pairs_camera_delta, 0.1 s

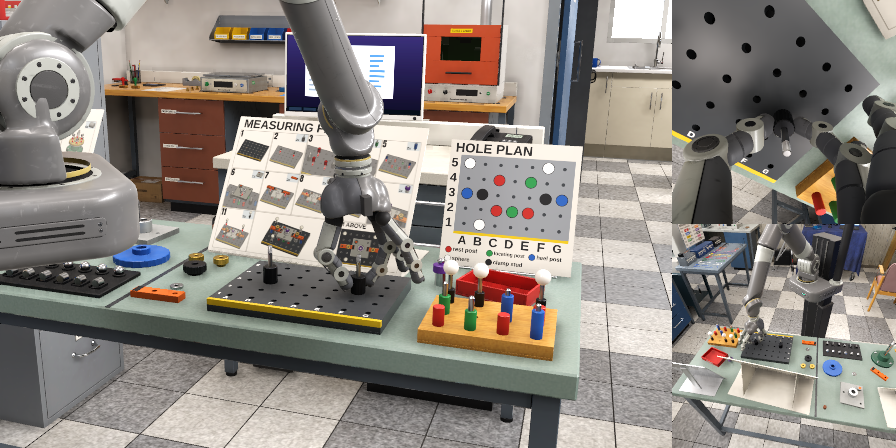R 37 86 1243, 5 96 29, 95 -14 28, 18, tips 0 -22 176, 30 95 176, 0 19 177, -30 95 176. Base. Camera 440, 1 -97 -26

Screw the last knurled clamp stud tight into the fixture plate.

position x=+0 y=-1 z=-1 rotation rx=-0.6 ry=+27.2 rz=+7.2 grip=-15 thumb thumb_x=+0 thumb_y=+20 thumb_z=-9 index index_x=+0 index_y=+0 index_z=+0 middle middle_x=+0 middle_y=-30 middle_z=-14 ring ring_x=+0 ring_y=-1 ring_z=+0 | base forward=+0 left=+0 turn_left=+0.0
